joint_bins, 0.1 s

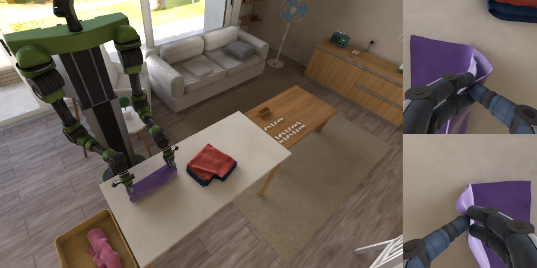R joints -19 -5 100 -22 -51 -150, 510 -108 902, 14 -1 -99, -99 6 -14, 0, tips 0 -10 145, 12 5 147, -12 5 147. L joints -8 -9 103 -14 -48 -161, 501 190 898, 14 2 -99, 98 10 14, 0, tips 0 7 143, 12 -4 146, -12 1 145. Torso joints 756. Base. Camera 1217 -205 2140, -49 45 -75, 62 78 5

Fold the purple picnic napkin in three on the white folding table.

128 128 128 128 128 128 0 128 128 128 128 128 128 128 128 128 128 128 128 128 128 128 0 128 128 128 128 128 128 128 128 128 128 128 128 128
